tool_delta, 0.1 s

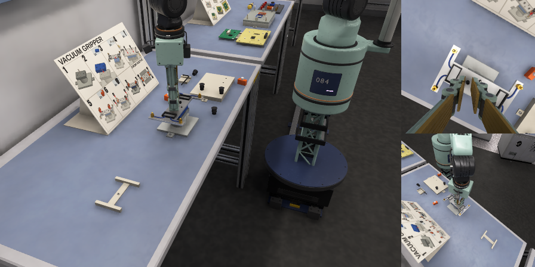R -92 571 960, 0 100 0, -1 0 100, 16. Base. Camera 682, 0 59 81, 100 0 0

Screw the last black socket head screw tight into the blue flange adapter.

R500500500500500464500 B500500500
